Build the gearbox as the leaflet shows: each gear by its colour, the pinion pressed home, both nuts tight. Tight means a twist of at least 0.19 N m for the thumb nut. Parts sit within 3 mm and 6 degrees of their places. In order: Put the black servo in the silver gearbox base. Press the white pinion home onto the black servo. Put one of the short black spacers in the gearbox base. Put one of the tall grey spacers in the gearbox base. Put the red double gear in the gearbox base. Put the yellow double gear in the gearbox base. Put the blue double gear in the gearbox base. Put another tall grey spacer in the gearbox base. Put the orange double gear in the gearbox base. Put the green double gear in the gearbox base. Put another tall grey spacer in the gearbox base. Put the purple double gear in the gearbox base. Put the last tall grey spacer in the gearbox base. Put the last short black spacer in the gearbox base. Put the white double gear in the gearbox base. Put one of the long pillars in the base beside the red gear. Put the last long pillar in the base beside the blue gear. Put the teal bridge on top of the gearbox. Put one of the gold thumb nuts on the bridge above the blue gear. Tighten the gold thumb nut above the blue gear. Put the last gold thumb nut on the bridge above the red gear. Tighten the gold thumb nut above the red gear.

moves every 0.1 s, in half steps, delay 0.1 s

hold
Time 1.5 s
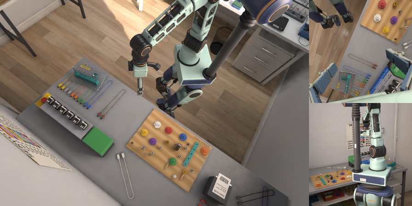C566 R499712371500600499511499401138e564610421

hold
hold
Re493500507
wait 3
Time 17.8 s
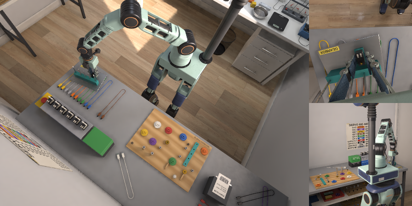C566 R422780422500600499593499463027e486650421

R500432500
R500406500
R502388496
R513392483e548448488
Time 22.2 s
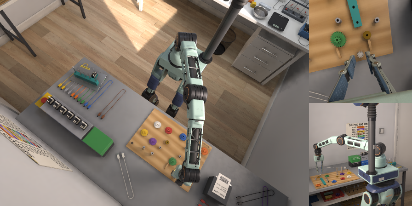C566 R559777258500600500583500444033e563683342

R497526500
R498532501500502500500
R500526500
R500518500
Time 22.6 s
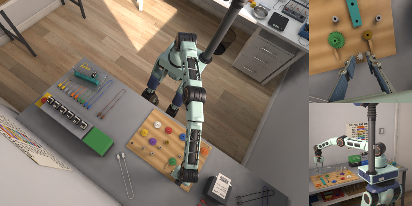C566 R559783258500600500582500442033e563686342

R499508498
hold
R500502500
R500502500500500500478
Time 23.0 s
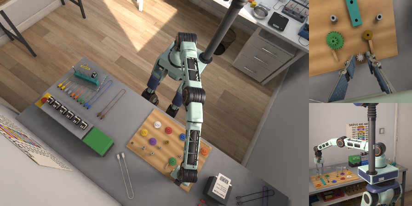C566 R559784258500600500582499442033e563688342

hold
hold
hold
hold
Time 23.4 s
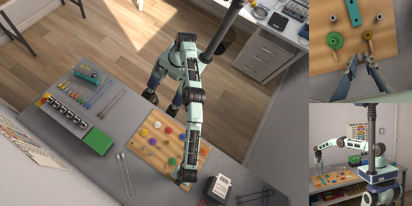C566 R559785258500600500582499442022e563688342

hold
R500452500
R500412500
R500428500
R501480502
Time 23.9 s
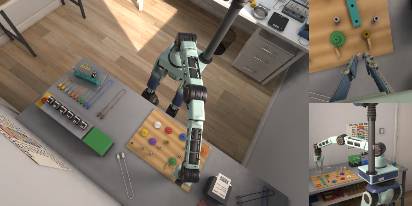C566 R559775257500600499582499442021e563681343

hold
hold
R493492510
R481486521
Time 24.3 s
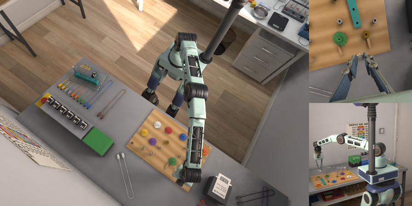C566 R559772258500600500582500442021e563681343

R462478543500498500500
R444476565500496500500
R431474582
R422476591500496500500
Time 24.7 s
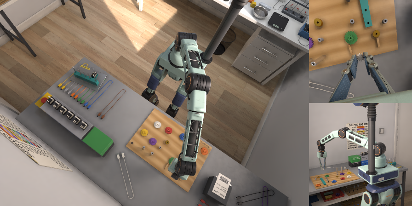C566 R551768267500600499583499444021e560664348

R420480595503496500500
R423484595
R424484592503496500500
R422484591
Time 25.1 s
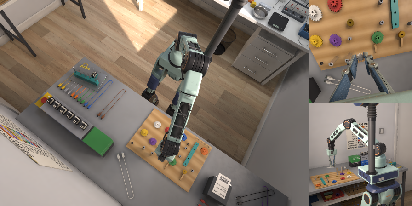C566 R534764287500600498584499446021e552645359

R421484592503496500500
R420486595503496500500
R422486594503496500500
R424486592503496500500e471468546
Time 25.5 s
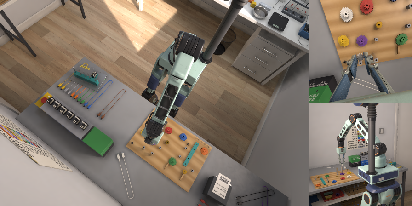C566 R516760307500600499586499448021e544634370

R421484592e474472546
R420484595500496500500
R419486596
R422486594503496500500
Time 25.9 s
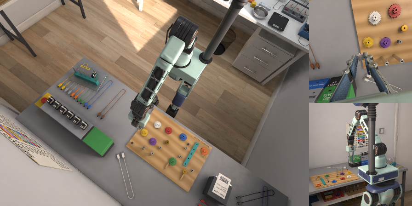C566 R499757328500600499587499451021e537628381

R424486592503496500500
R424488592
R421488592500496500500
R421488592
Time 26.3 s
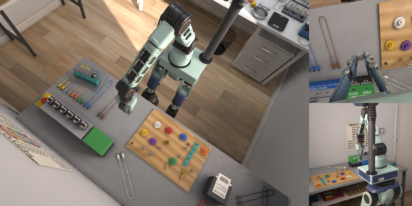C566 R482754348500600499588499453021e530624391

R421488592503496500500
R419488593501496502500
R421488592
R421488592500498500500
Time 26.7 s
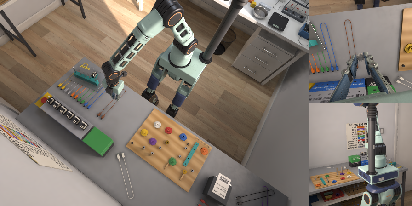C566 R464751369501600499590499456021e522623400

R421490592501496502500
R422492591501496502500
R422492591501496502500
R421494592500496500500
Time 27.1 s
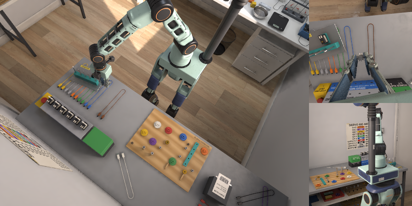C566 R447749389500600499591499458021e514626408

R420496595500496500500
R422500594501496502500
R428516584
R439538569501498502500
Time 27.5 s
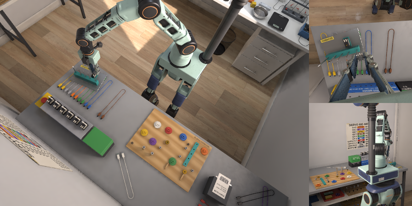C566 R430748410501600499592499462021e503632417

R462566540
R487584512
R499578498
R500562497
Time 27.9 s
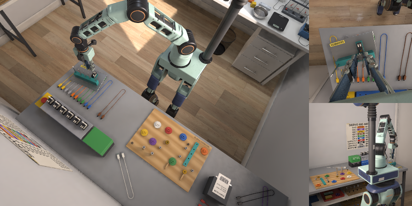C566 R421761420501600499593498462021e493642420

R502540499
R503524500e494510492
hold
R500504497
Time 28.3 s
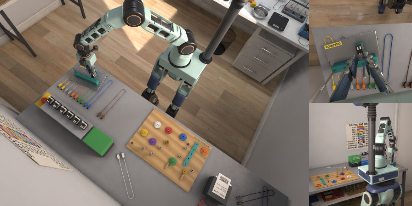C566 R421771420500600500593499462021e490646419

hold
R500500500
hold
R501504502
R501508502
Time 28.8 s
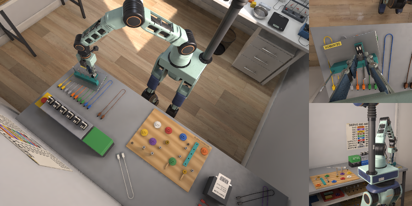C566 R421771420500600500593499462021e490646419

R503510500
R502510499
R500510500
R500512500
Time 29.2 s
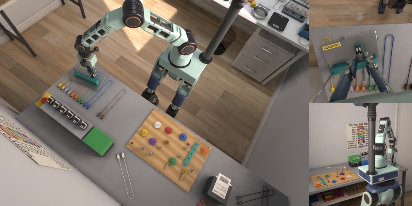C566 R422773420500600500593499462021e489647419

R500514500
R501512502
R501512502
hold
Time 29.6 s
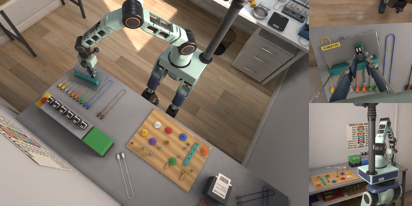C566 R421775420500600499593500462021e488648419

R501506502
R501500502
R501494502
R501492502
R500492500
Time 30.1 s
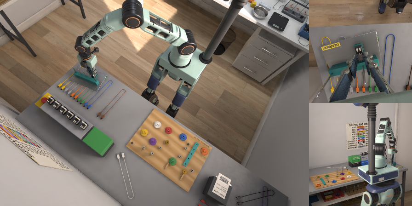C566 R421774420500600499593500462021e489648419

R500496500
hold
hold
R500504500
R500506500500498500515
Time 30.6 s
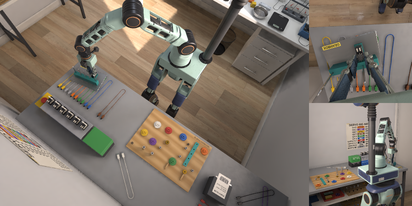C566 R421773420500600499593499462021e489647419

R500506500500498500507
R500502500500500500500
R500500500
hold
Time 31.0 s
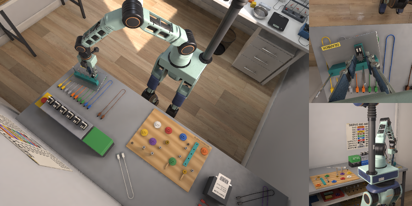C566 R421774420500600499593499463028e488648419

hold
R500486500
R500466500
R500436500
R502414499
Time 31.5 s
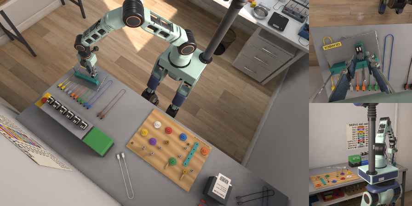C566 R421771420500600499593500463028e490646419

R509402489500498500500
R519410472500496500500
R538446440502490499500
R556484410500484497494
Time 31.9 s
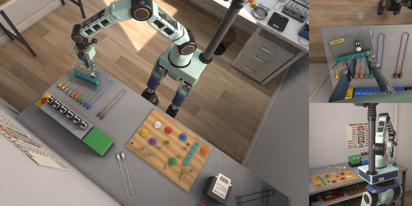C566 R423751417499600499593500464028e499635419

R564506397500482497500
R565510399500484500500
R565512399500484500500
R565510396499482498500
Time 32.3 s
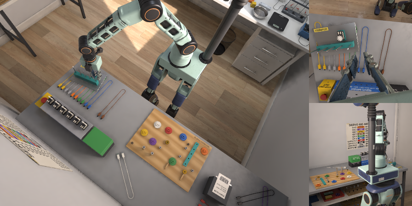C566 R437750396500600500597500476022e507630411

R567512395499482498500
R564512397500484500500
R563514400500484500500
R564516397499482498500
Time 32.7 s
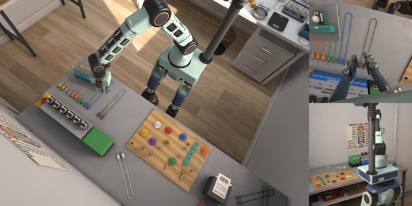C566 R451753373500600500599500489022e513628403

R565518399499482498500
R565518399500482500500
R565520399500484500500
R563522400499484498500
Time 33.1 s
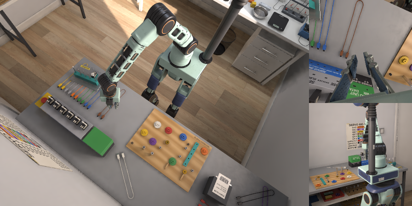C566 R465756351500600500600500503022e518630393

R565524399499482498500e522524445
R563524400498482501500
R562528401498484501500
R560534402500484500500
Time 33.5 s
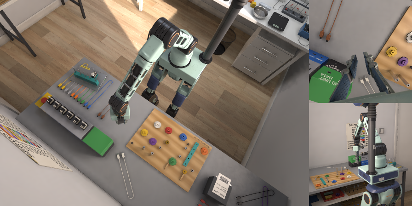C566 R479761329500600500599499515022e522635381

R552538415500486500500
R544542428497488500500
R530546453497492500500
R516546478
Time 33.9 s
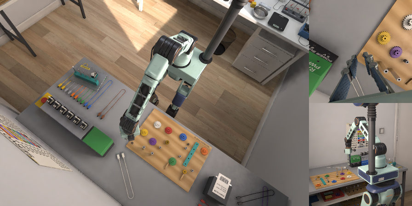C566 R491770310501600501597499526022e525645369

R507536493498498501500
R500522497
hold
R498502501
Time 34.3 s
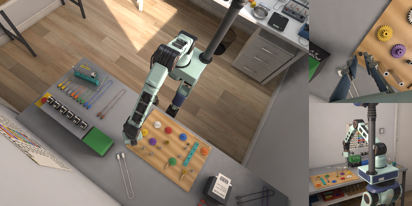C566 R494778306500600500596500528022e525650365

hold
R500500500
R500502500
R502514499
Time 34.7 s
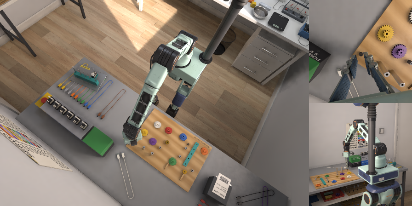C566 R493778306500600500596500528022e525650365

R503526500
R502528499
R500524500
R500516500
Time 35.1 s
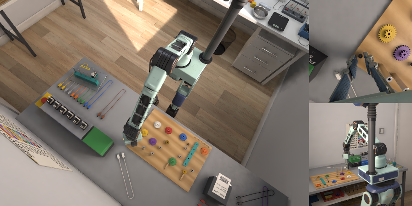C566 R494783306500600500596500528022e524653363

R500510500
hold
hold
R500500500500500500486
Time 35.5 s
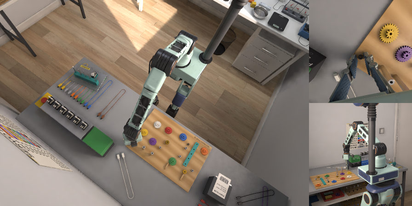C566 R494785306500600500596500528022e524654363

hold
hold
hold
hold
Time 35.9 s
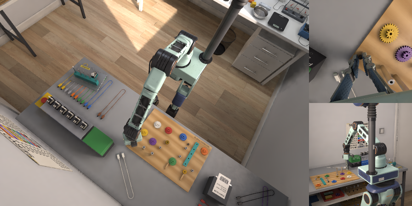C566 R494785306500600500596500528013e524655363

hold
R501452502
R500412503
R500430503
hold
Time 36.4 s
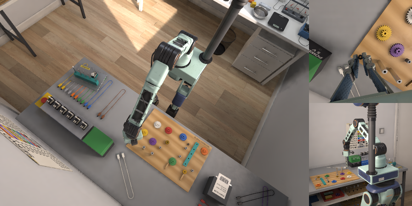C566 R494773307500600499596500528013e525648366

hold
hold
R498484501
R495470506
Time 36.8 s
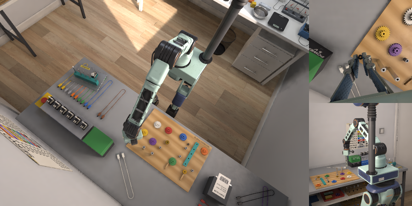C566 R494772307500600500596500528013e526647367

R477460529
R455456557499498498500
R439460579
R431468592502498499500
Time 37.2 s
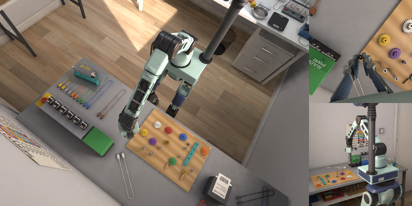C566 R487763315500600499596500529013e524641373

R428478594503496500500
R426482596
R424484597500498500500
R424486597500496500500
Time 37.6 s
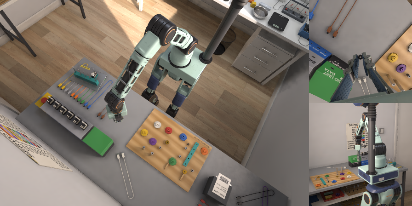C566 R471758336501600500595500531013e518634386

R424490597
R426492596503498500500
R424490597503496500500
R424490597
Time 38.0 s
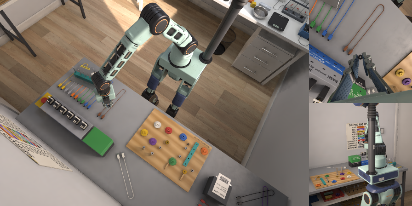C566 R454756358501600500594499533013e511632397

R426494598500498500500
R424494597500498500500e469510540
R426494598500496500500
R426494593
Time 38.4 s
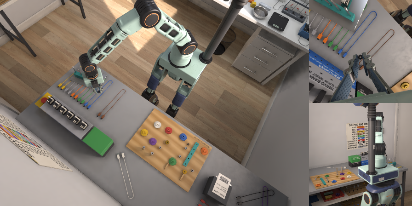C566 R438754379501600500594499535013e504634407

R427494597501498502500
R430494598501498502500
R434496590501498502500
R442498577501498502500
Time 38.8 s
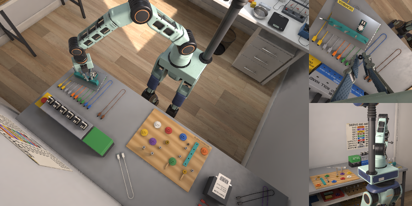C566 R422753401501600500593499537013e496639417

R451500562501498502500
R459502549
R473504532
R486506518500498500500
